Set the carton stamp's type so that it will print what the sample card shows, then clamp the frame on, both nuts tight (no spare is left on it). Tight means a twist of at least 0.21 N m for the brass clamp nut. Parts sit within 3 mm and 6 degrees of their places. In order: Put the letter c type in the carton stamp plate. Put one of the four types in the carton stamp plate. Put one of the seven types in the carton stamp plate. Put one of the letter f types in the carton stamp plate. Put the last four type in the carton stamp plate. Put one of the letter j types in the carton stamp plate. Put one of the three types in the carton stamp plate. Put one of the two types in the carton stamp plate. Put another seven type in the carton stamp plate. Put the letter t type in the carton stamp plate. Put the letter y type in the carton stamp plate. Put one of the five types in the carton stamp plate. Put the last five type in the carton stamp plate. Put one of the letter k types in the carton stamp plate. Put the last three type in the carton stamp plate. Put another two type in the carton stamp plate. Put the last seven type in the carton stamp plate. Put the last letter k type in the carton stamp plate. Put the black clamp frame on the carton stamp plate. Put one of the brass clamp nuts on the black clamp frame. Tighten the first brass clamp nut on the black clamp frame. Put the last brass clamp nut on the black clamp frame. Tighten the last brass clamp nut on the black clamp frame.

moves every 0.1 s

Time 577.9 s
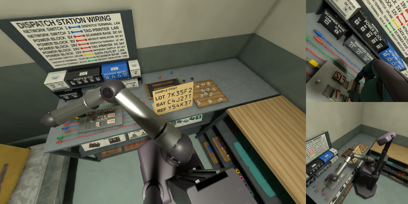C556 R377664335513598514480489597013t515527624i515564625m507545562r490543556l478542551e460582315

R483549492e477541487
R494530496
hold
hold
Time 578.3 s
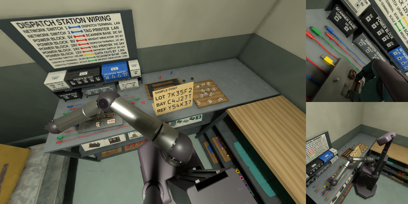C556 R372676333513598516479487597013t515527624i515564625m507545562r490543556l478542551e455592312

hold
hold
hold
R502505500500501500500
R503510501500502500500
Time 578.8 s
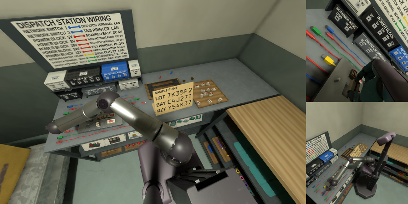C556 R372677333512598516479487597013t515527624i515564625m507545562r490543556l478542551e454592312

R503513501
R503512500
R503509499
R502507499
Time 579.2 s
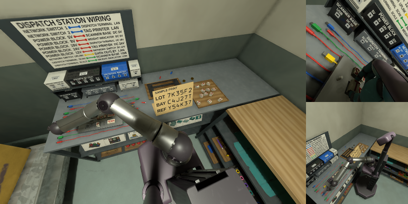C556 R373681333513598515481487597013t515527624i515564625m507545562r490543556l478542551e454595311

R500504497
R499502495499500500500
R499501495496500503500
R501502498493500506500
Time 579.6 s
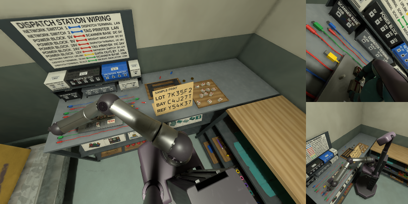C556 R372682333513598515481488597013t515527624i515564625m507545562r490543556l478542551e453595311

R504504501489500509500
R506506503486500511500
R505505503488500509500
hold
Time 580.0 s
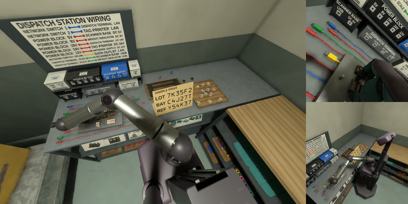C556 R373683333503600503482497598012t514527624i515565625m507545562r490543556l478542551e458593317

hold
hold
hold
hold
R502498498
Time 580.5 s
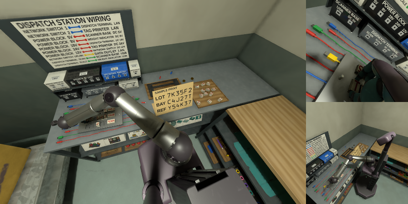C556 R373683333500600500482500598013t514527624i515564625m507545562r490543556l478542551e459592319

R502494498501499499500e499501500
R501491497509499493500e489504486
R500487496518499487500e479508470
R500488496518500487500
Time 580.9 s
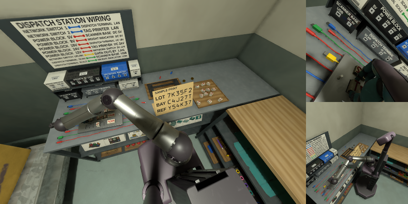C556 R373681333508599510481492598013t515527624i515564625m507545562r490543556l478542551e457593316

hold
hold
hold
hold
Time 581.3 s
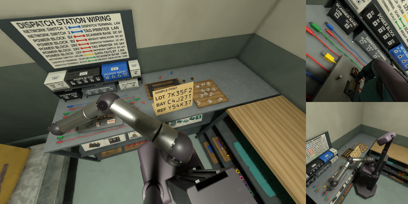C556 R373680333514598517480486597013t515527624i515564625m507545562r490543556l478542551e454594311

hold
R501502499500500499500t503518495
R501504500499500499500
R501506500
R500505500
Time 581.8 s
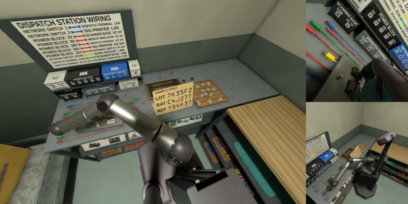C556 R373681333515598517480486597013t516527624i515564625m507545562r490543556l478542551e453595311

R499504497
R498502495
R499501495497500502500
R501502498493500505500
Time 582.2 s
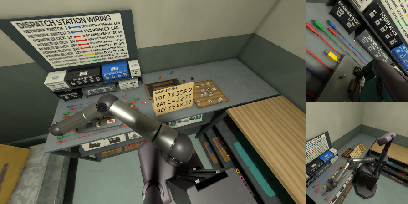C556 R372682333514598516480487597012t515527624i515565625m507545562r490543556l478542551e453596310

R504504501488500509500
R505506503486500511500
R505505503488500510500
hold
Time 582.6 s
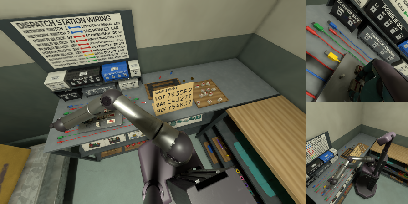C556 R372683333505600504481497598012t515528624i515565625m507545562r490543556l478542551e457593317

hold
hold
hold
hold
Rt501509498i501491498
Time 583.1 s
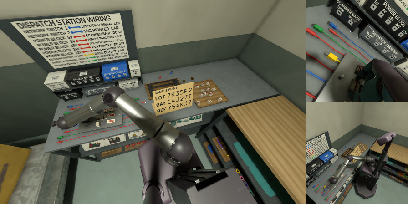C556 R373683333502600501481499598012t515528624i515565625m507545562r490543556l478542551e458593318

Rt500501500i500500501
R501502499t500498500i500502500
R502500499t500496500i500504500
R502489499t500492500i500509500m500500502r500499502l500499501e502496501
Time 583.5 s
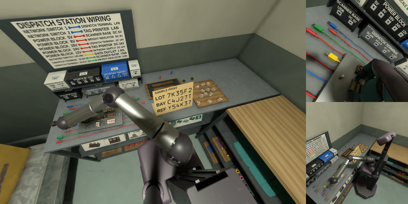C556 R373683333502600501481499598016t515525624i515567626m507545562r490543556l478542551e458593318

R503473498t500491500i500510500m500498507r500496504l501497503e505488502
R504453500t500495500m500498508r500499505l501498505e511476503
R509438500t500499500i500501500m499499507r500499503e516466504
R522430501i500499500m499501505r500501504l500500502e527455508
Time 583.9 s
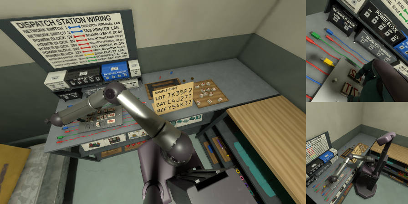C556 R374670333502600501481499598026t515518624i515576626m506543571r490541561l479539556e462587319

R539428500r500501503l500500502e539445511
R560426500500499500500t500501500m500500502r500501503e557434514
R578424500500498500500r500500502l501500502e573427512
R590424499m500500501e587424505
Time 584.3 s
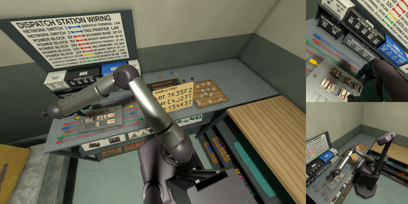C556 R388651333501600501480499598025t515519624i515575626m506543574r490542564l479539558e477568323

R596424499500498499500r500499501l500500502e595426493
R597426499500498499500r500499501e600430480
R595430500500498499500l500500501e602436466
R589446500500498499500r500499501e593447457
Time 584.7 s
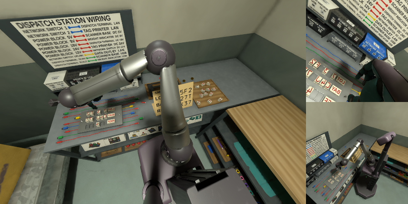C556 R419625333501600501478499598025t515519624i515575626m506543574r490541565l478539559e506545319

R581465501500498499500e581456446
R574482501
R567492503499498499500e558474443
R562498504e554487462
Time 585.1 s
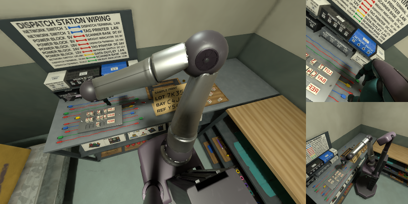C556 R441618334501600501476499597025t515519624i515575626m506543574r490540566l479539559e529533302

R561500505e559504492
R567501506499499499500e576524523
R577500508500498500500e592539531
R587499510e605550522
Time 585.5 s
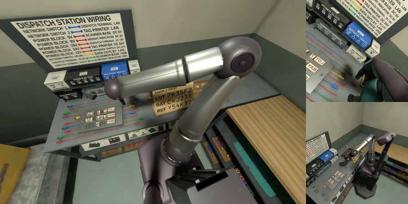C556 R461619335502600500474500597025t515519624i515575626m506543574r490540566l479539559e550537303

R594498510501498501500e610559504
R597499511e610569487
R597500512500498500500
R597501514
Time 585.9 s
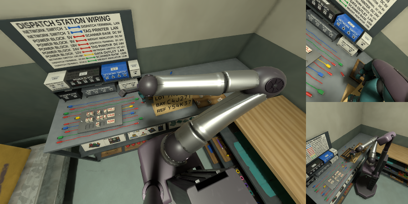C556 R490619339500600501472499596025t515519624i515575626m506543574r490540566l479539559e583556302

R595501515500498499500
R594501517500498499500e570588441
R594501518500498499500
R593500519500498500500
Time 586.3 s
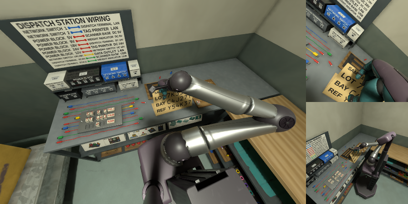C556 R518619344500600501470499595025t515519624i515575626m506543574r490540566l479539559e607582286

R593500520500498500500e527574442
R592499521500498500500e518574457
R592498522500498499500e511570472
R593501523500498499500e505559478
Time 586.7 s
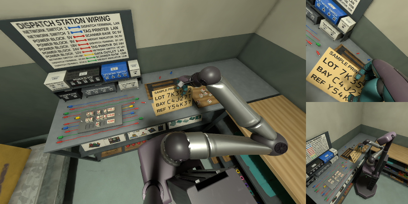C556 R546618350500600501468499595025t515519624i515575626m506543574r490540566l479539559e614605271

R594505523499498499500e502550481
R593520523499498499500e499544481
R592536525499498500500e497545484
R590554527500497500500e494550489
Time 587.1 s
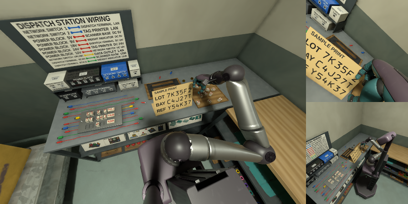C556 R575624357499600500466500594025t515519624i515575626m506543574r490540566l479539559e614620265

R589566528e492550494
R589571530500498499500e492544501
R589572532500498499500e493535509
R587574533500498499500e494528517
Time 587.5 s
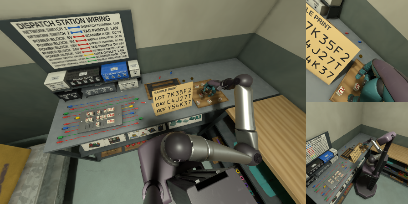C556 R603645366499600500464499593025t515519624i515575626m506543574r490540566l479539559e611634264

R584575534500498499500e494523525
R572577530e493522526
R556576525500499498500e493521526
R536567516500499498500e492521517
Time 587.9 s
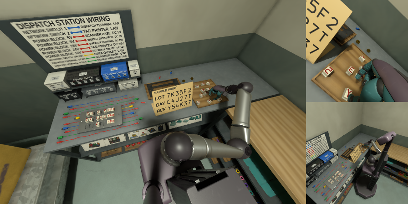C556 R623665374498600500462499593025t515519624i515575626m506543574r490540566l479539559e609642271

R519553509e493519510
R507534504
R502518502
R500507501
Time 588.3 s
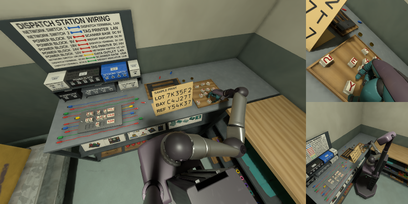C556 R628679376500600500461500592025t515519624i515575626m506543574r490540566l479539559e607647273

hold
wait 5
R498500500
R497500500
hold
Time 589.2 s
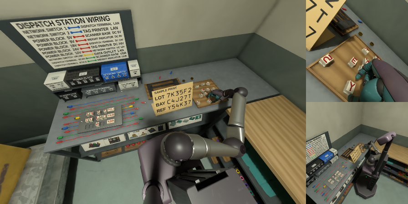C556 R628679376500600500461500592025t515519624i515575626m506543574r490540566l479539559e607647273

hold
R499499499
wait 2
R499506500
R500512501
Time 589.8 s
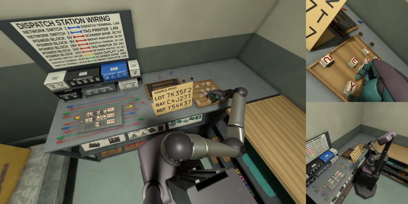C556 R627679376500600500462500592025t515519624i515575626m506543574r490540566l479539559e607647273

R500517501
R500515501
R499510501e500500500
R499505500
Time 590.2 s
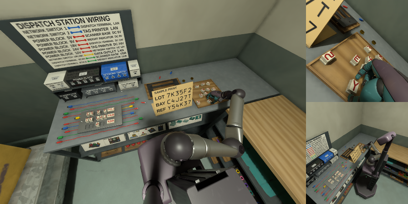C556 R628684376500600500461500592025t515519624i515575626m506543574r490540566l479539559e607648273

hold
hold
hold
Rt500505500i500494500
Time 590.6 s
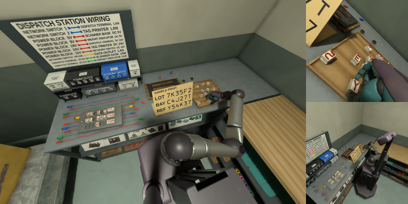C556 R628685377500600500462500592025t515519624i515575626m506543574r490540566l479539559e607648273

R499500500
Rt500505500i500494500
R499500499t500504500i500494500
R499500499t500504500i500494500
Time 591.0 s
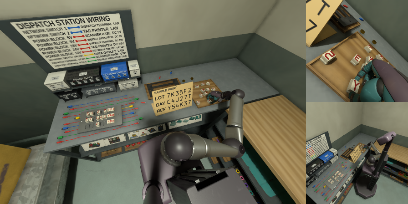C556 R628685377500600500461500592015t515525624i515567626m506543574r490540566l479539559e607648273

Rt500504500i500493500
Rt500501500i500497499
R499497499t501507498i501491497m500500499r500500499l500500499
R499486499t501514496i502485495m500500497r500500497l501500497
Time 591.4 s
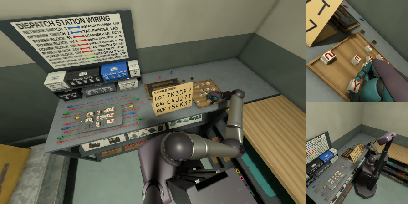C556 R628685376500600500461500592014t515526625i515565626m506543574r490540566l479539559e607648273

R499470499t502518495i503483495
R497452499m500500497r500500497l501501497e508479502
R493438497t502518495i503483495m500500497r500500497l501500497e510472501
R479429495m500500497r500500497l500500498e509472497
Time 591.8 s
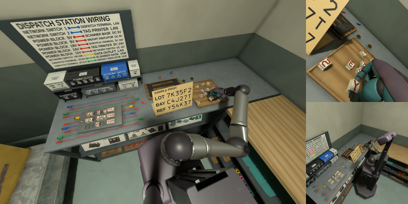C556 R627671376500600500462500592012t515527624i516564626m506544569r490540561l479539555e609643272

R464426492501501500500m500500497r500500497l500500498e509472492
R454435490e507477489
R450446488501501500500m500500497r500501497l500501498e505482488
R451456487e503487489
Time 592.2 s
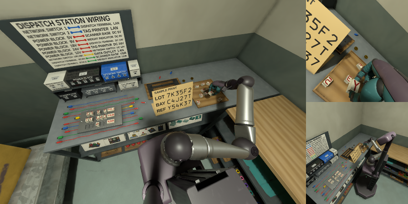C556 R614651374500600501463499593012t515527624i516564626m506544566r490540558l479540553e611635270

R452461487501501500500m500500497l500501498e503487491
R452463488m500501498r499501499e503486493
R452463488501501499500e503485496
R451463488501501499500
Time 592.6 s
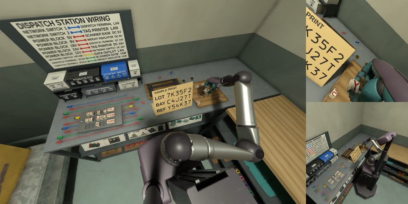C556 R600640370501600503463498593013t515527624i516564626m506545564r490541557l478541551e612631267

R449461488m500501499r500501499l500501499
R438453486501502500500e504471504
R424446482501502500500e504464510
R411451479502502499500e503460512
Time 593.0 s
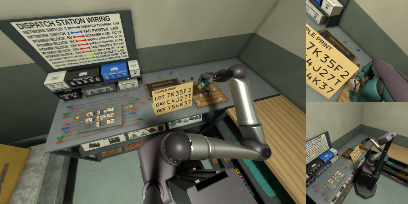C556 R584628367502600504465497594013t515527624i516564626m506545563r490542556l478542551e613623268

R404464477502502499500e502463516
R401481477502502499500e500463520
R400492477502502499500e498463528
R401497476502502499500e494456535
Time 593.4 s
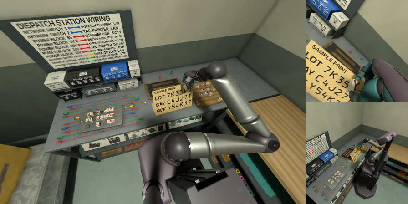C556 R551619360504600506467496594013t515527624i516564626m506545563r490542556l478542550e614611273

R402499475502503499500e489449544
R403500474e482442552
R402501474502502500500e471433560
R403500474502502500500e459426564
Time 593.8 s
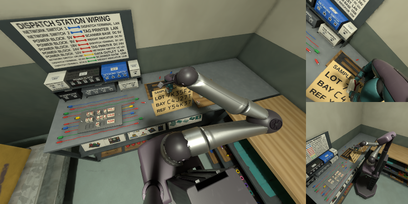C556 R521619353506600508470494595013t515527624i516564626m506545563r490542556l478542550e610594288

R404500474502502500500e444422566
R405499475502503499500e429419564
R405500475502503499500e414419558
R404500476e401421547
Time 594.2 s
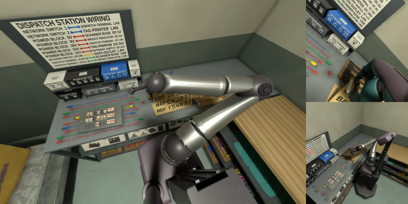C556 R492618346508599509472493596013t515527624i516564626m506545563r490542556l478542550e591569308

R404502476502502500500e392427534
R411510477503502500500e392439522
R419520478503502500500e392444502
R428529480e395448481
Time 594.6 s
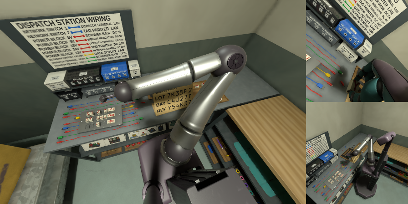C556 R468622341509599511474492596013t515527624i516564626m506545563r490542556l478542550e559548318

R438532483502502500500e404461479
R446533486e416483494
R451533487t503518495r500501500e426504514
R452535488501501500500e430518526
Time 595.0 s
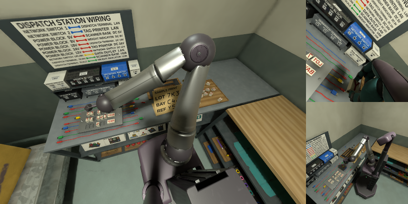C556 R450632337510599512476490597013t515527624i516564626m506545563r490542556l478542550e531540316

R453536487501501500500e431526529
R452536486502501499500e431531527
R452536485e432534522
R456533486502501500500e439533516
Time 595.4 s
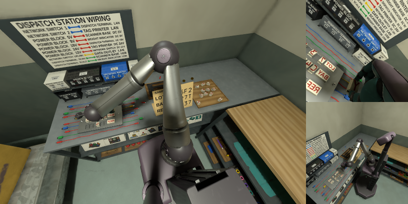C556 R433644332511599513477490597013t516527624i516564626m506545563r490543556l478542550e511548324

R470524490e457524509
R484513494
hold
hold
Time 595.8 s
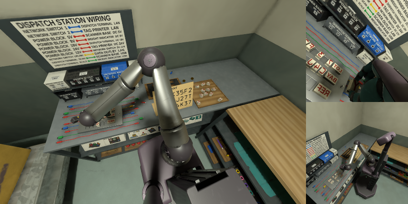C556 R427648331511598514477488597013t516527624i516564626m506545563r490543556l478542550e500554327

hold
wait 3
R503499499
hold
hold
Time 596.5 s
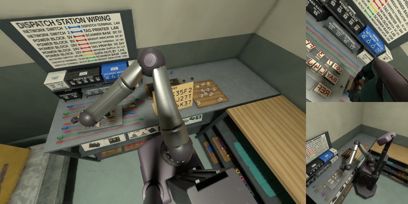C556 R427649331511598514477488597013t516527624i516564626m506545563r490543556l478542550e500554327

R503499500
R502499500
hold
hold
R476520494500501499500
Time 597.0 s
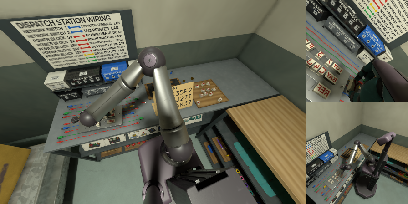C556 R428649331511598514477488597013t516527624i516564626m506545563r490543556l478542550e500554327

R453541488501501499500e440543504
R441561484e424559502
R447569484502501499500e429561498
R466561488e447550496
